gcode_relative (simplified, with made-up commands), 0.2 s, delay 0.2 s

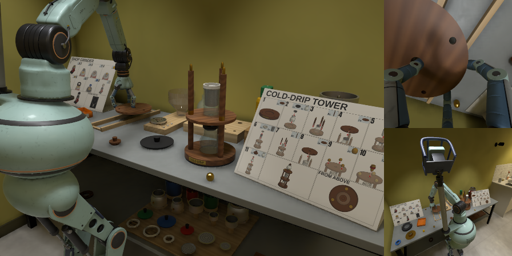R 477 187 69, 0 1 -100, 8 100 1, 85, tips 0 -58 147, 42 21 147, -41 22 147. Base. Camera -578 -904 473, 79 51 -34, 54 -84 0

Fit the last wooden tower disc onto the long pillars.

G91 G1 X-2.6 Y-1.0 Z0.8 A0.0 B0.0 C0.0 S69.4
